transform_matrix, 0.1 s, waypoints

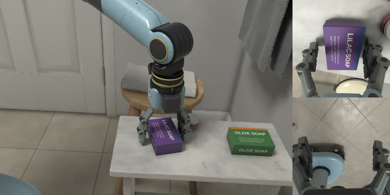R 628 -243 677, -1 0 -100, 0 -100 0, 104. L 320 472 518, 1 1 -100, 50 86 1, 81. Camera 645 97 955, -60 58 -56, 68 73 4
right matrix: 1.000 0.001 -0.008 0.628 0.001 -1.000 0.001 -0.243 -0.008 -0.001 -1.000 0.677; gripper: 0.104
left matrix: -0.864 0.504 0.006 0.320 0.504 0.864 0.007 0.472 -0.002 0.009 -1.000 0.518; gripper: 0.081

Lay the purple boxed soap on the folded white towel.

right matrix: 1.000 0.000 -0.001 0.629 0.000 -1.000 0.000 -0.243 -0.001 0.000 -1.000 0.677
left matrix: -0.869 0.494 0.007 0.320 0.494 0.869 0.005 0.472 -0.003 0.008 -1.000 0.518; gripper: 0.053
